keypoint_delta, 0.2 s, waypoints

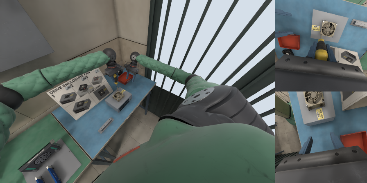R -71 606 654, -25 91 -34, -81 0 58, 60. L -181 515 554, 0 100 0, -61 0 -79, 29. Base. Head -38 50. Camera 769, 0 77 64, 100 0 0

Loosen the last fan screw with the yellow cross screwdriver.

R500500501 L498506501520499522484499477 B500500500 E502500
